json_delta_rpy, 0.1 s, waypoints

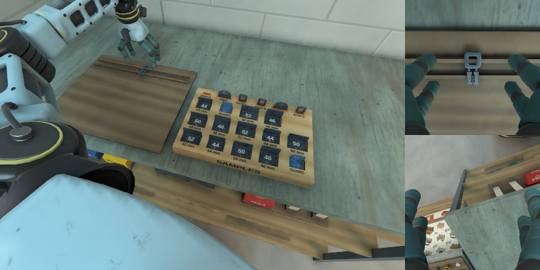R 332 -370 186, 0 0 -100, 0 100 0, 112, tips 19 -66 131, 19 66 131, -19 66 131, -19 -66 131. L 468 558 61, 7 2 -100, 33 -94 0, 79, tips 18 47 131, 19 -48 131, -19 -49 131, -19 49 131. Base. Head 36 56. Camera 110 42 464, 45 33 -83, 59 -81 0

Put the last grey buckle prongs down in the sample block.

{"right": {"position": {"x": -0.3, "y": 0.7, "z": 0.4}, "rotation": {"roll": 0.0, "pitch": -0.1, "yaw": 0.0}, "thumb": {"thumb_x": 0.0, "thumb_y": 0.1, "thumb_z": 0.0}, "index": {"index_x": 0.0, "index_y": -0.1, "index_z": 0.0}, "middle": {"middle_x": 0.0, "middle_y": -0.1, "middle_z": 0.0}, "ring": {"ring_x": 0.0, "ring_y": 0.1, "ring_z": 0.0}}, "left": {"position": {"x": 4.7, "y": 1.6, "z": -9.4}, "rotation": {"roll": 1.9, "pitch": -6.4, "yaw": 0.0}, "grip": 0.35, "thumb": {"thumb_x": 0.0, "thumb_y": -21.5, "thumb_z": 0.0}, "index": {"index_x": 0.0, "index_y": 21.5, "index_z": 0.0}, "middle": {"middle_x": 0.0, "middle_y": 20.7, "middle_z": 0.0}, "ring": {"ring_x": 0.0, "ring_y": -21.3, "ring_z": 0.0}}, "base": {"forward": 0.1, "left": -0.6, "turn_left": 0.0}, "head": {"pan": -0.5, "tilt": -0.1}}
